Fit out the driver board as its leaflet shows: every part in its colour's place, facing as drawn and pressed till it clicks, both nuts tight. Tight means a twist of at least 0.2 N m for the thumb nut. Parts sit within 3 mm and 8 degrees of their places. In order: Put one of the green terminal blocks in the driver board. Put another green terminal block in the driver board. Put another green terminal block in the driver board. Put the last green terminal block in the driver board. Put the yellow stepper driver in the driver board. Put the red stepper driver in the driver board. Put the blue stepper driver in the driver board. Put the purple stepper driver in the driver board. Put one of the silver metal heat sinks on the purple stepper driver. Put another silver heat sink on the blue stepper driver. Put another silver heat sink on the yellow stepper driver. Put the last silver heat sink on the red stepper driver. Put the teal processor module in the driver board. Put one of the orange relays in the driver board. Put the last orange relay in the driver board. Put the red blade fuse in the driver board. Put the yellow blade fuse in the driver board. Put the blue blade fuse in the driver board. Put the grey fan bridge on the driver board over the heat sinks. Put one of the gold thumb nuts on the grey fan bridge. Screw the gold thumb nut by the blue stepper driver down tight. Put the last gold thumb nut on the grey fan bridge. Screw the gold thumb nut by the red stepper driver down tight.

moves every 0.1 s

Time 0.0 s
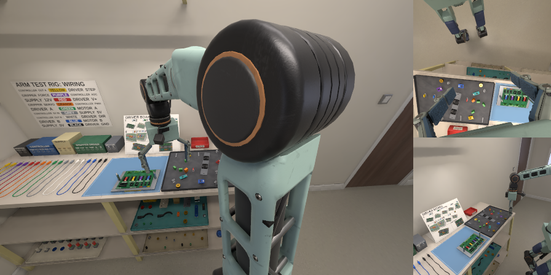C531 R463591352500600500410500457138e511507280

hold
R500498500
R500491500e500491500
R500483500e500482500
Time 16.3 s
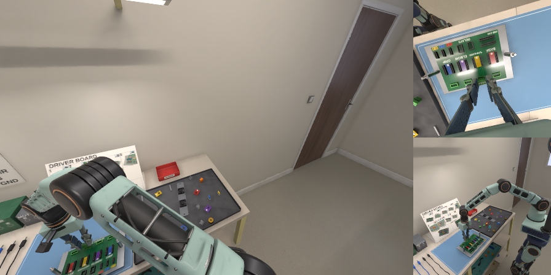C531 R370670319500600500410500456022e443556297

R500501500500501499500
R500503500
R500506499
R501508500
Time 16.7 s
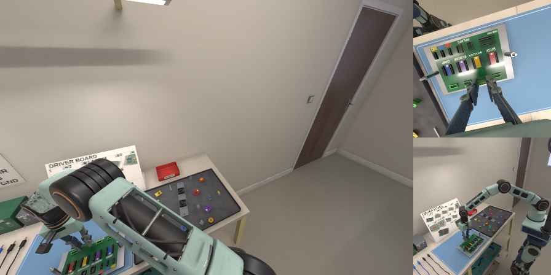C531 R370671319501600500410501457022e442557297

R502507501
R502506501
R500504500
R498504499
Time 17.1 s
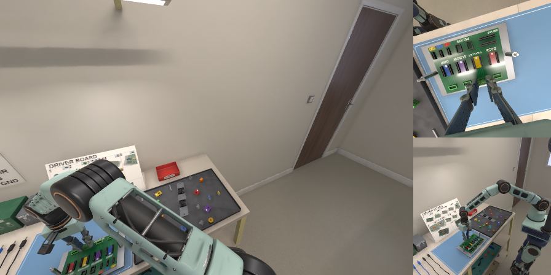C531 R370673319501600500410501457022e442558297

R498505499
R499506499
R500508500
R500511500500500500500
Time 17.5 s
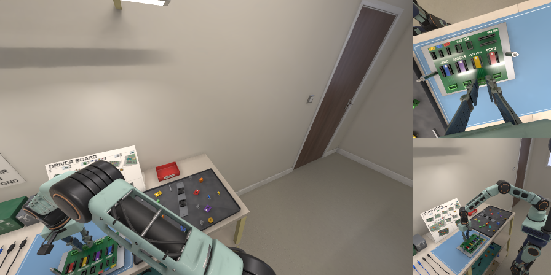C531 R369673320501600501410501457022e441558297

R501513500
R500514500
R500515500
hold
hold
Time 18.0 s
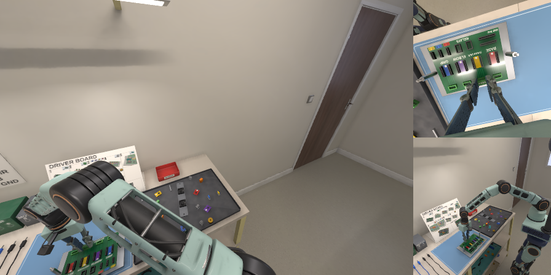C531 R369673320500600501410501457022e440558297

R500506500
R500499500
R500498500
hold
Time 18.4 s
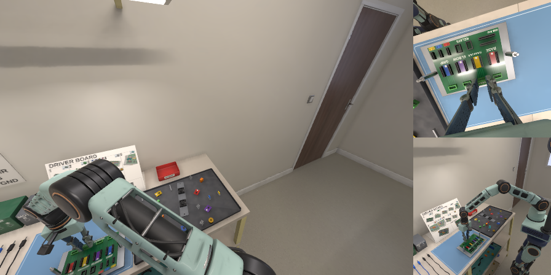C531 R370673319501600501409501458022e442557297

hold
R500498500500500499510
R500498500500500499508
hold
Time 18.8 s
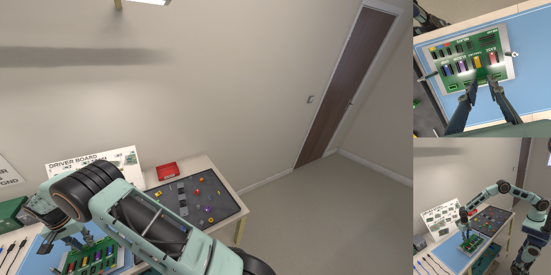C531 R370672319501600501409501458029e442557297

R500500500500500500500
hold
hold
R501487500
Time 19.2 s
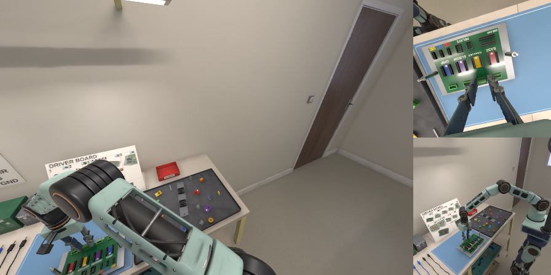C531 R370672319501600501409501458030e442557297

R504474503500501500500
R512469510500504500500
R521475519500509500500
R529486528500514500500
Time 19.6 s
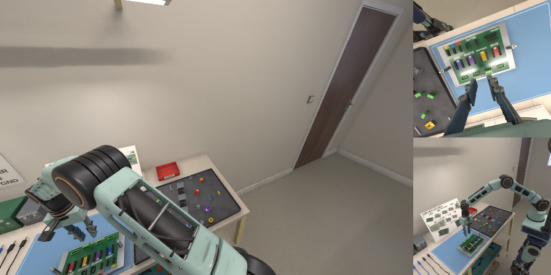C531 R376660325500600501406501466030e447549297

R537496534500517500500
R540502536500517500500
R540503537500517500500
R541503538500518499500
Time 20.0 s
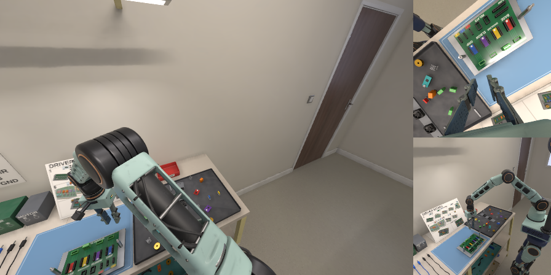C531 R394661341500600501400500492030e456541303

R540503537499518499500
R540503537500517500500
R540504538500517500500
R540503537500517500500
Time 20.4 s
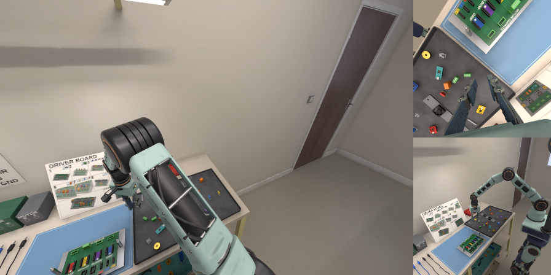C531 R412662357500600500402500519030e462539309

R540503538500518500500e517498518
R539505536500518500500
R536508533500516500500
R525514523500511500500
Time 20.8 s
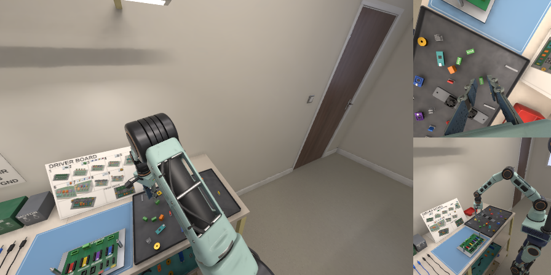C531 R428665372500600500410500543030e469539317

R512518512
R503513504501501499500
R500506500
hold
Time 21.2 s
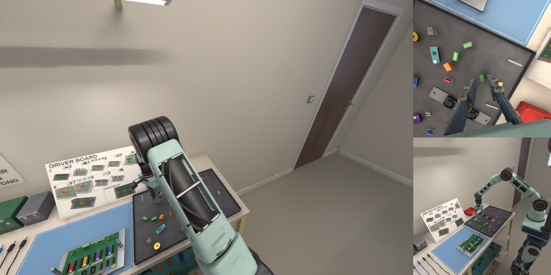C531 R430670374501600500410500545030e468542320

hold
hold
R500508500500501500500
R501515499500503500500
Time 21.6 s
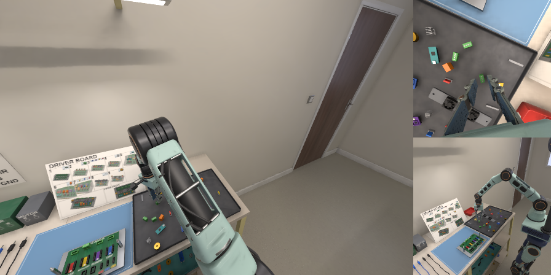C531 R430672374501600500411500546030e468543320

R501517499
R500513500
R500508500
R500504500
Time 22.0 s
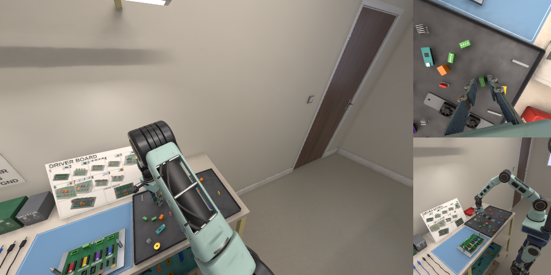C531 R430677374501600500412501547030e466546321

hold
hold
R500500500500500500470
hold
hold
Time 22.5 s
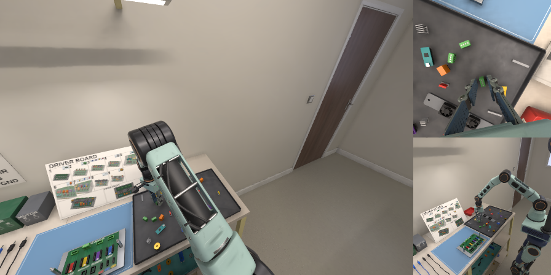C531 R430677374501600500412500547024e466546322

hold
hold
hold
hold
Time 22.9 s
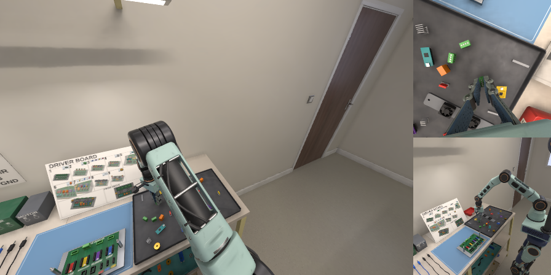C531 R430677374501600500412500547011e466546322

hold
R500486500
R498472499
R494465492500502500500
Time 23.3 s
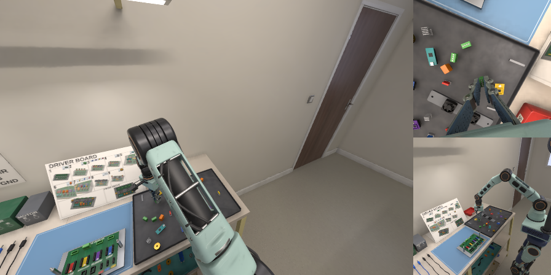C531 R429671373500600501412500547011e468543319

R487467484500505500500
R477476474500510500500
R469486465499515500500
R465493461500517500500
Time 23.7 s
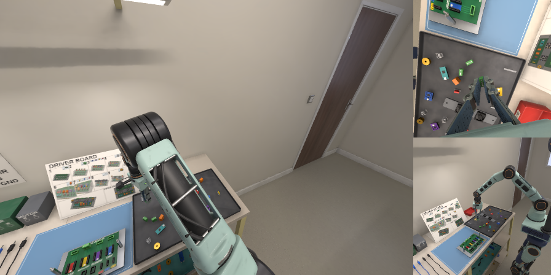C531 R420660363500600500419500559011e466536310

R464494459500517500500
R465495459500517500500
R463496458499517500500
R464497459499516500500
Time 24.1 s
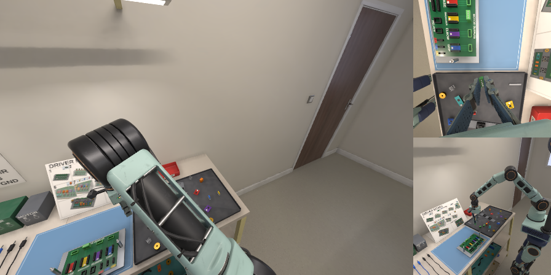C531 R404658345500600500438500578011e458536298

R465498460500516500500
R471504468500515500500
R479512476500511501500
R488519486500506501500
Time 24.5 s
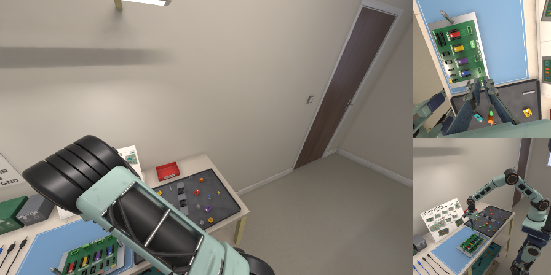C531 R392660331501600500455500589011e451540289

R493520492
R496519496
R499514499
R500509500
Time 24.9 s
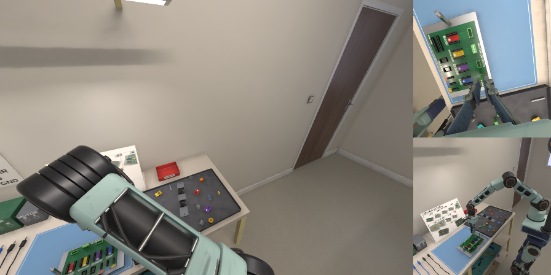C531 R390668328500600501457500590011e448544289

R500506500
R500504500
R500503500
hold
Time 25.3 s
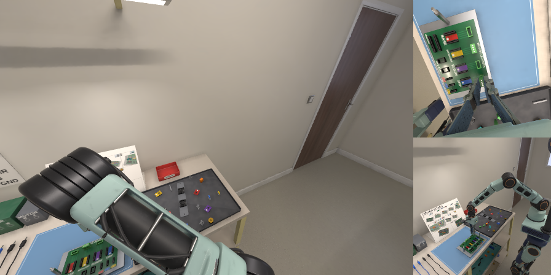C531 R390670329500600501457500590011e447545289

hold
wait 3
R501502500
R501504500
R501507500501500500500
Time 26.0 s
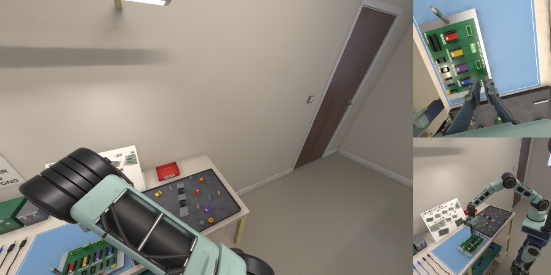C531 R390671329500600501457500590011e447545289

R500508500
R501506501
R502505501
R500503500
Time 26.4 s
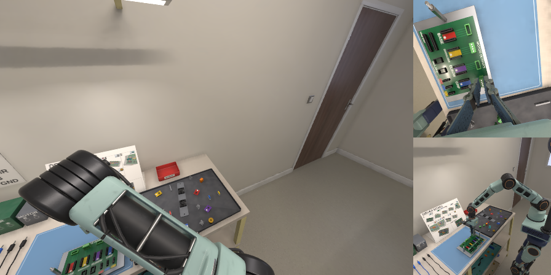C531 R390673329500600501457499590011e446546289

R498504499
R498505499
R499506499
R500508500
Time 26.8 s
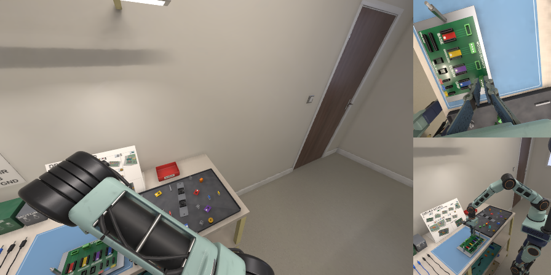C531 R389673329500600502457499590011e445547289

R501510500
R501513500
R500514500
hold
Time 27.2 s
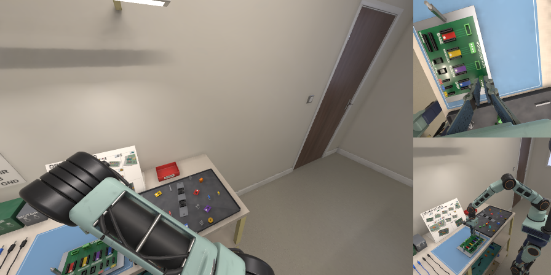C531 R389673329500600502457498590011e444547290

hold
R500506500
R501499500
R501498500
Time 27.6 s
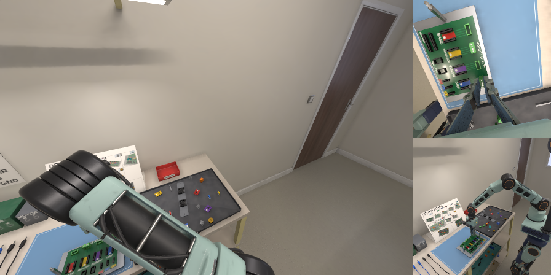C531 R390673329500600501457499590011e446547289

hold
hold
R500498500500500500510
R500498500500500500508
hold
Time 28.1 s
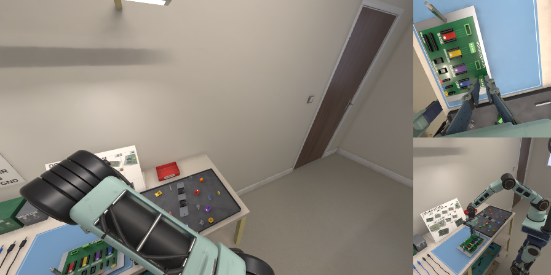C531 R390673329500600501457499590019e446547289

hold
R500500500
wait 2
R501486500
R504473502
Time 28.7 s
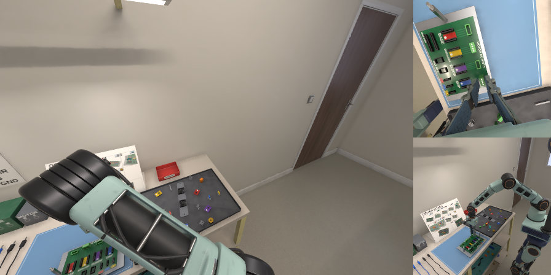C531 R391671329500600501457499590019e447545289

R516469508500499500500
R530476515500498500504
R541488521500497500500
R548499524499496499506
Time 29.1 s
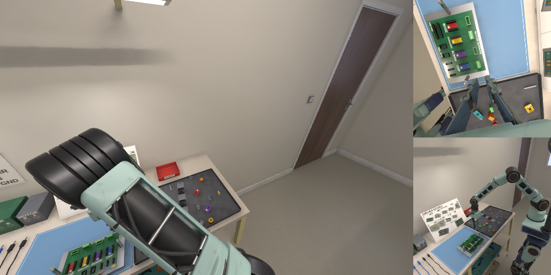C531 R402660334500600502454498589023e456535290

R549505525499496499500
R549506526499496499503
R550507525500496499500
R546510523500496500500
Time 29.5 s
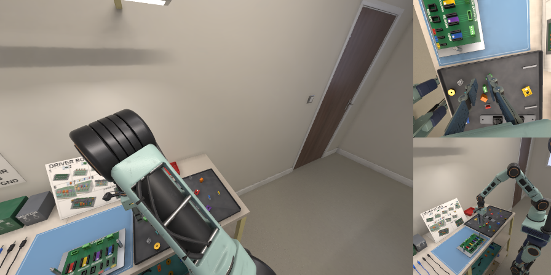C531 R423663345500600500449500586028e464531298

R532516516500497500500
R516519508
R505514503
R501506501
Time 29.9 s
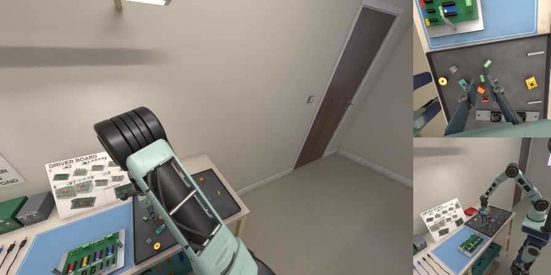C531 R433669350500600500447500585028e466532304

hold
hold
hold
R500508500
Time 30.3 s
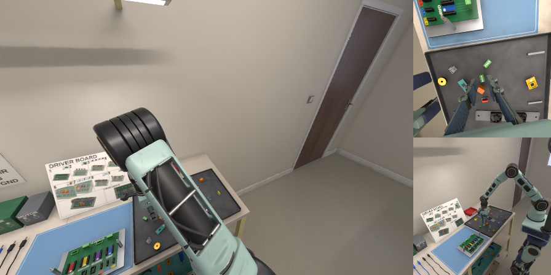C531 R433670350500600500447500585028e466532304

R500515500e496508508
R500516500e496509509
R500513500e496508507
R500508500
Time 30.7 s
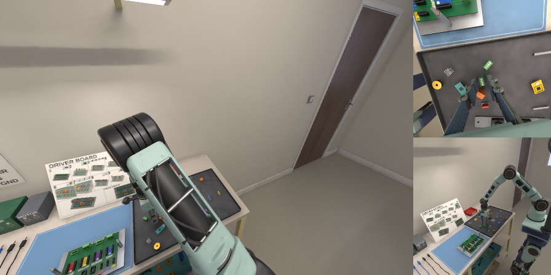C531 R433676350500600500447500585028e464536307

hold
R500501500
R500500500500500500472
hold
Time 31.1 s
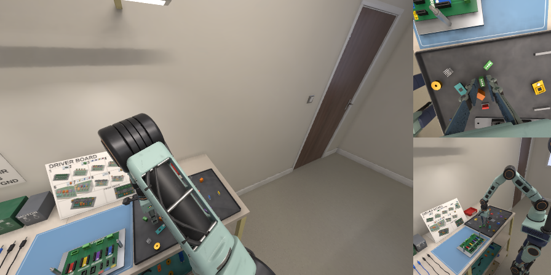C531 R433677350500600500447500585021e464536307

hold
hold
hold
hold
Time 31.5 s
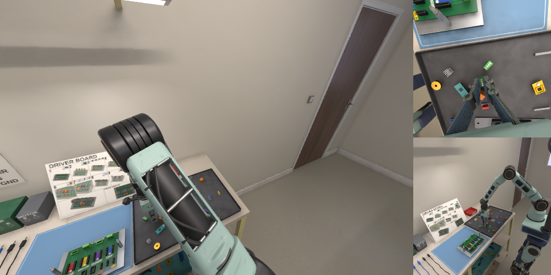C531 R433677350500600500447500585011e464536307

hold
hold
R500487500
R499474499
R492466495
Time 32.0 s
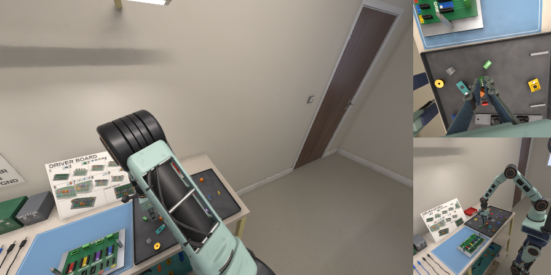C531 R432671350500600500447500585011e466533305

R483467491500501499500
R469474485500502499500
R460485480500503500500
R453492477500503500500
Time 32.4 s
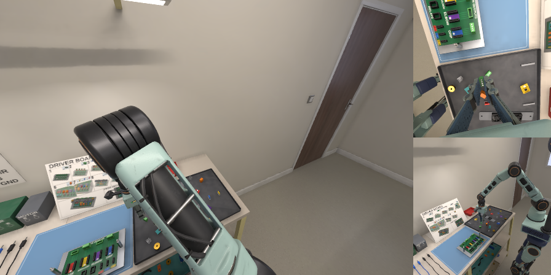C531 R423660345500600501448500586011e464530297

R453495476499503500500
R453496477500503500500
R452496477500503501500
R452497476500503501500
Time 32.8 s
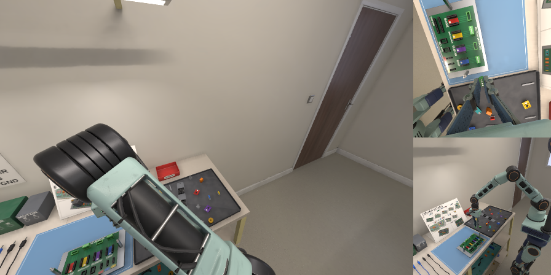C531 R399658334501600501453500588011e455536290

R454498477500503501500
R463505481500503501500
R472513486
R483519492500501501500
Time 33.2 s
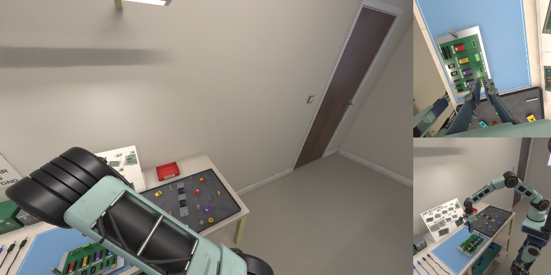C531 R383660325501600501457500590011e447544287

R491520496
R496518499
R499514500
R500510500
